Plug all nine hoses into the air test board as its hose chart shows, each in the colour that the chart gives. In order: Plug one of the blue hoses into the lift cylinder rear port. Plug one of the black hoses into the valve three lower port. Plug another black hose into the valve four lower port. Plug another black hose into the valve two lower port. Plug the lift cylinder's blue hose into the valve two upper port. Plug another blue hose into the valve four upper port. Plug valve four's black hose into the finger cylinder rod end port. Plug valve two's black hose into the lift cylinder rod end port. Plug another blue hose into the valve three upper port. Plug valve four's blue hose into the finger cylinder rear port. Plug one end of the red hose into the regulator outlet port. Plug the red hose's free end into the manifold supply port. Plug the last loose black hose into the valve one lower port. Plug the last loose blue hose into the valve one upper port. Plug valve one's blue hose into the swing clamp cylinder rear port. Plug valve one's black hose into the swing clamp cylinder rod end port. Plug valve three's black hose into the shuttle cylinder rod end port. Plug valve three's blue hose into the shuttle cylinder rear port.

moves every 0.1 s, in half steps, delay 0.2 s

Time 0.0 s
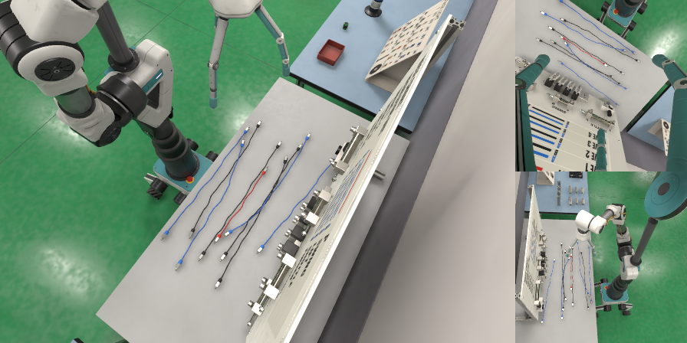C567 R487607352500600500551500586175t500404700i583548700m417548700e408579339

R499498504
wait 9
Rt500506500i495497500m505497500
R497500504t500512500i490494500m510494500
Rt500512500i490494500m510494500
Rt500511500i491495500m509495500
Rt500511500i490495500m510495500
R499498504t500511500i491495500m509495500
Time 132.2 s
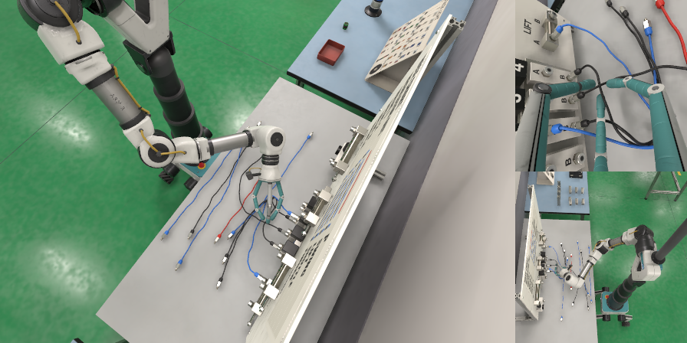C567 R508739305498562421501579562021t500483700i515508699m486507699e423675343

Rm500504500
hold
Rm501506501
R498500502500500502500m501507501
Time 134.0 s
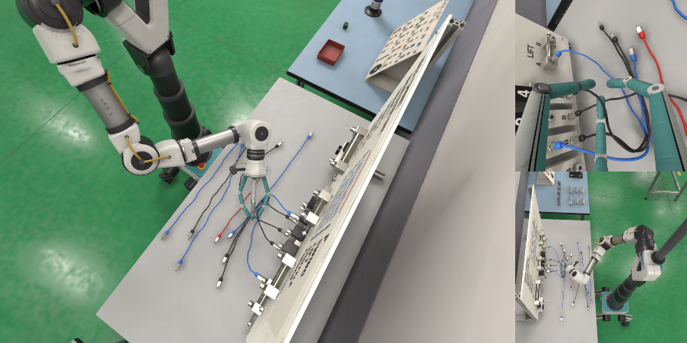C567 R493733307496562422503578562024t500483700i515508699m481509701e411677339

R443540516m508500498
R456532514m511501497
R470520512m514503497
R482510512m516504496
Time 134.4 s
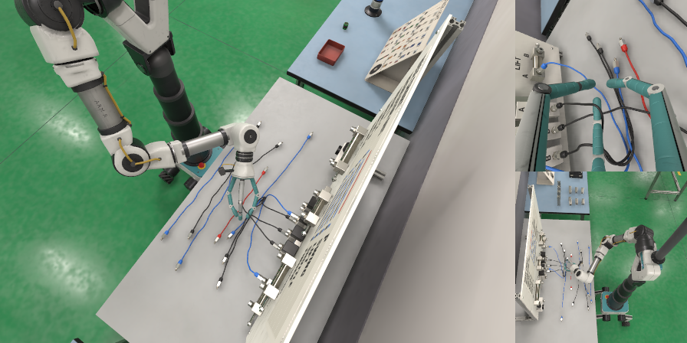C567 R483739308494561421504579561027t500483700i515508699m476505701e403680339

Rm518505496
Rm519506496
Rm519506496
Rm519506496
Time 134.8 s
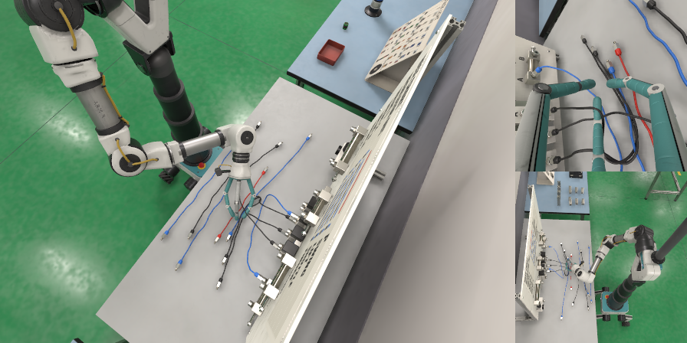C567 R480741309494561421504579561025t500483700i515508699m479505700e400681339

Rm519506496
R498500512
R505498519m518506495
R516494527
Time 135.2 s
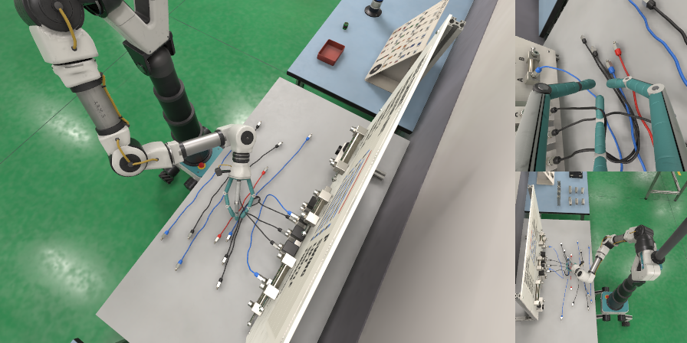C567 R480741309493561421504579561022t500483700i515508699m483507700e400681339

R529488538
R534478545
R529462551
R517448547m513506497
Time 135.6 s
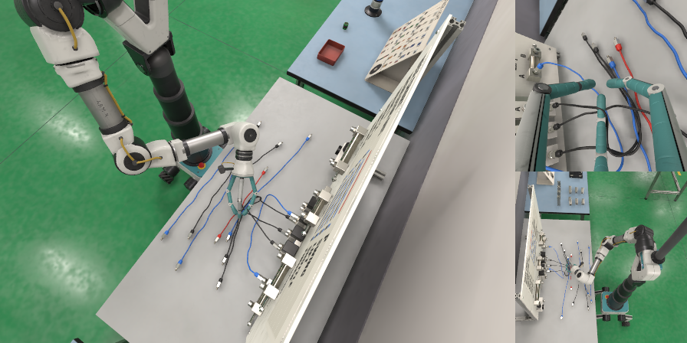C567 R484740311493561421504579561021t500483700i515508699m487508699e403681341

R508444540502498500500
R501452533
R500468526m513506497
R499482524
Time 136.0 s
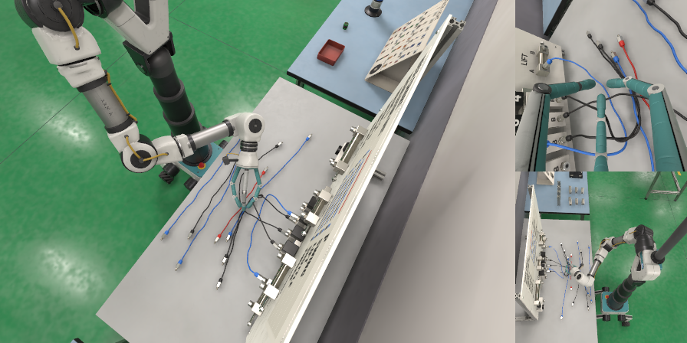C567 R487733316493561421505579561021t500483700i515508699m486508699e407681343

hold
Rm512506496
Rm499500500
Rm489495503
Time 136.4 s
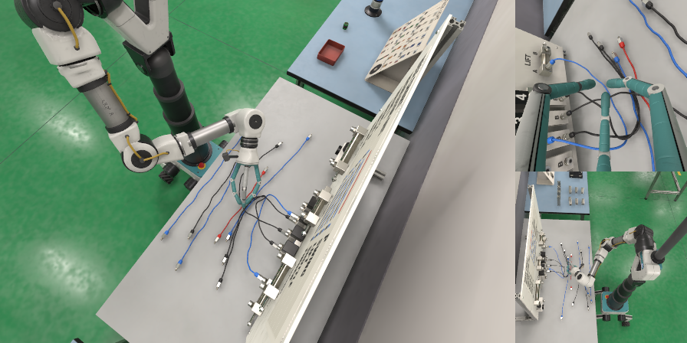C567 R487730318493562422504579562020t500483700i515508699m497514697e408681343

Rm488495503
R497498495t500497500i503502500m489499502
R490500486
R480506471504498499500t500497500e472490470
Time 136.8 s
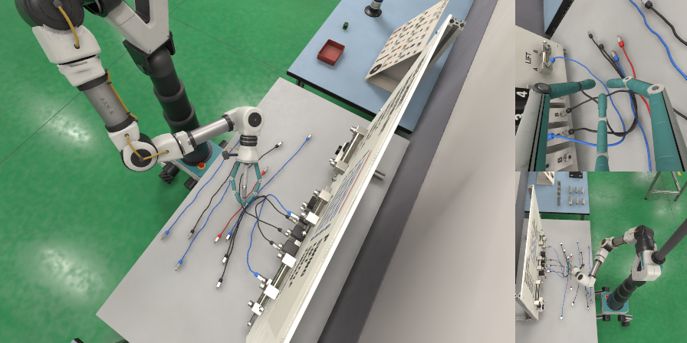C567 R487730319494562422504579562021t500483700i515508699m487509699e408681343

R467512449508498499500
R457518433510496497500
R450524426512496498500
R452532428512496498500
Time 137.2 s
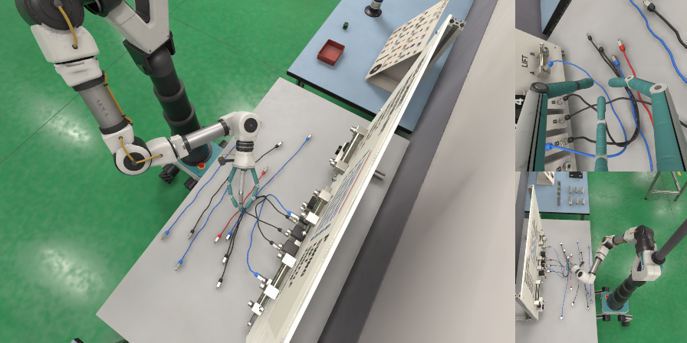C567 R483732313494564423504577564029t500479700i518510699m482511700e404680339

R457540437510496499500
R465546448508496499500
R475540462
R483530475504498499500
